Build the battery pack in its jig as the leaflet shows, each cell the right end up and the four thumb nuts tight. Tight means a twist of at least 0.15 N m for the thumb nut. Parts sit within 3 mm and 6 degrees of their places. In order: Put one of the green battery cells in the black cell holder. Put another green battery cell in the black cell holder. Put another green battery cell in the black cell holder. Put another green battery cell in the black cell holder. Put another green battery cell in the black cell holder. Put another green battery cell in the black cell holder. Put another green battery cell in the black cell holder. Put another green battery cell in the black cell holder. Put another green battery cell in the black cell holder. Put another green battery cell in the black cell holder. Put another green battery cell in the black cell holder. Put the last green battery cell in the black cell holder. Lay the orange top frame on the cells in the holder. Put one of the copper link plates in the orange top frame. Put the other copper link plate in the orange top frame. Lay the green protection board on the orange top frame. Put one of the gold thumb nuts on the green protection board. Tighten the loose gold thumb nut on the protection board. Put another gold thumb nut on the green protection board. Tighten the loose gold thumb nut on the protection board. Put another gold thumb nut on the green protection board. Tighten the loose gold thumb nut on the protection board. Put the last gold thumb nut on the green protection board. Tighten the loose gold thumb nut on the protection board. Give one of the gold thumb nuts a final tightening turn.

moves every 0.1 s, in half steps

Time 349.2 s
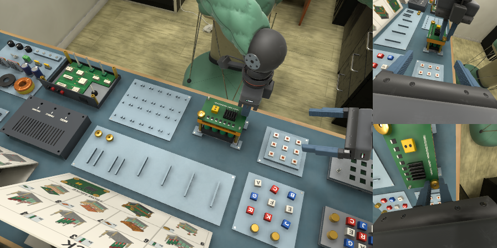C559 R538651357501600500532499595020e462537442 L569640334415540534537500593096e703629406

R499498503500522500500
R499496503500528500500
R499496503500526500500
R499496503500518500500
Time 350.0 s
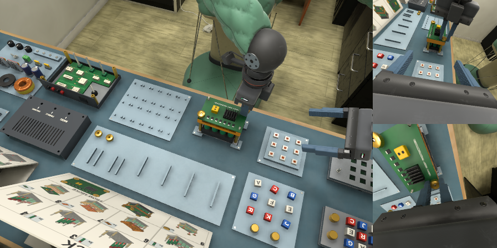C559 R538651357501600500550499587020e465535443 L569640334415540534537500593096e703629406

hold
hold
hold
R499498503
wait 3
R499490503498456501500
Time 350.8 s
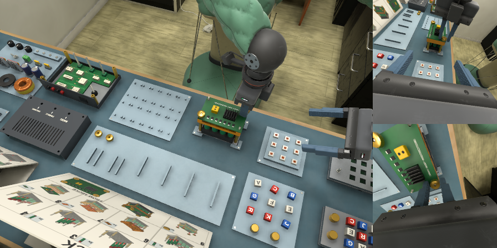C559 R538651357501600500550499587026e465535443 L569640334415540534537500593096e703629406

R499482503498412501500
R497482503500394500500
R499484503500392500500
R501488502500394500500
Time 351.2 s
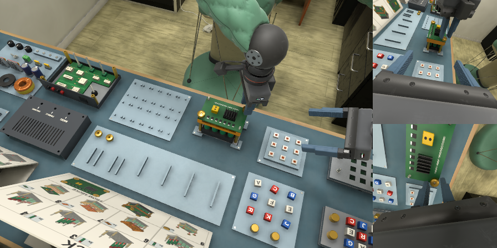C559 R538648357501600500483500599026e455543440 L569640334415540534537500593096e703629406

R501492502500392500500e465558470
R500496504500392500500
R499496503500392500500
R499498503499392498500
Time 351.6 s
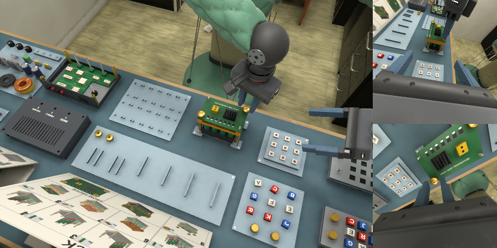C559 R538648358500600501418499558026e446553437 L569640334415540534537500593096e703629406

R499498503499392498500
R499498503498394501500e483554477
R501498502498392501500
R501496502500390500500
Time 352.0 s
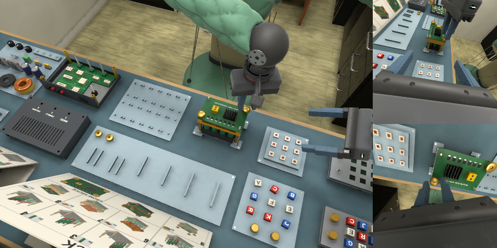C559 R537648358500600500401500483026e440562434 L569640334415540534537500593096e703629406

R499498503500392500500e490554480
R499496503500392500500
R499498503500400500500
R499504503500436500500
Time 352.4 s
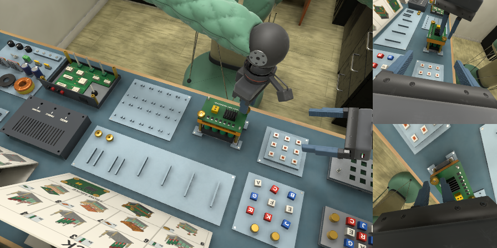C559 R537648357499600500441500420026e436571431 L569640334415540534537500593096e703629406

R501512504500474500500
R501514504
R499514503
hold
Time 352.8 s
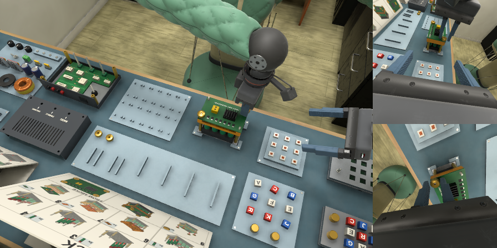C559 R537651357499600500450500413026e436574430 L569640334415540534537500593096e703629406

hold
hold
R500496504497500499474
hold
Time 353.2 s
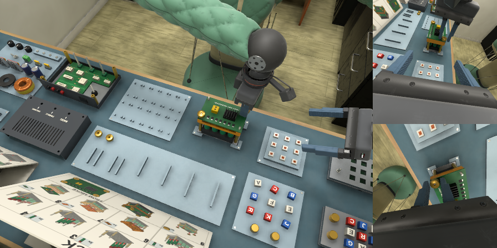C559 R537651357500600499450499413026e436574430 L569640334415540534537500593096e703629406

R499498503500500500500
hold
R499498503500504500500
R499498503500524500500e514496493
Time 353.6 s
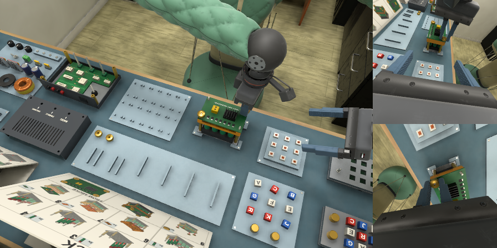C559 R537651357500600500448500415020e435574430 L569640334415540534537500593096e703629406

R499498503500546500500
R501498502500560500500
R501498502500560500500
R500498500500536500500
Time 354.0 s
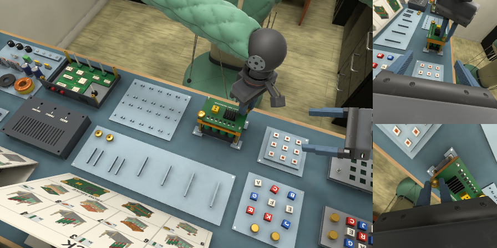C559 R537651358499600500419500441020e437570431 L569640334415540534537500593096e703629406

hold
hold
R498498501500526500500
R498496501500550500500
